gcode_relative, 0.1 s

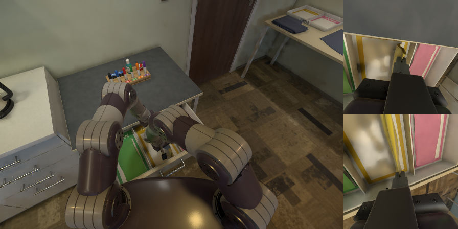R 383 25 789, 17 -29 -94, 47 -82 34, 2. L 534 110 784, 21 -27 -94, 47 -81 34, 2. Base. Head 0 54. Camera 16 1 1617, 58 0 -81, 0 -100 0

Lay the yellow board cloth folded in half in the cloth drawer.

T1 G91 G1 X-2.7 Y4.9 Z-3.8 A-0.3 B-0.2 C0.0 S2.3
T2 G91 G1 X-3.3 Y5.7 Z-4.9 A-0.1 B-0.2 C0.1 S1.1
